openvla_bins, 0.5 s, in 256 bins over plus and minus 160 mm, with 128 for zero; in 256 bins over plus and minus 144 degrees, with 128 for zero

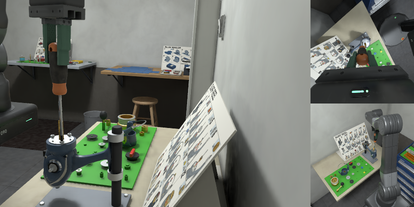R -191 -88 504, -7 97 22, -80 -19 57, 31. Base. Camera 373, 5 -97 -25

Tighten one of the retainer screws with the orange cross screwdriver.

128 127 127 128 124 127 1 128 128 128
